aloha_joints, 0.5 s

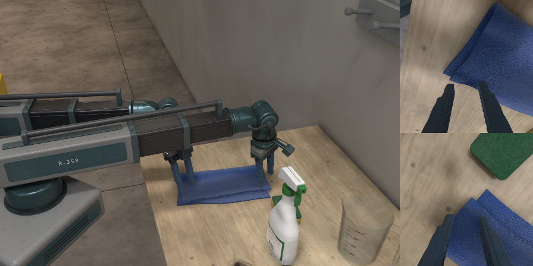R joints 43 111 99 5 -81 -115, 540 -594 54, 18 -4 -98, -94 30 -18, 36. L joints -56 93 126 12 -80 -51, 378 -407 59, -8 -26 -96, 96 -28 0, 34. Torso joints 700. Camera -426 -913 880, 72 41 -56, 49 -87 -1
[-0.980, 0.093, 0.126, 0.211, -1.398, -0.896, 0.42, 0.746, 0.111, 0.099, 0.093, -1.415, -2.013, 0.45, 0.700]

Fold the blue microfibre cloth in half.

[-0.980, 0.104, 0.137, 0.222, -1.481, -1.235, 0.48, 0.769, 0.121, 0.109, 0.140, -1.503, -1.685, 0.49, 0.700]
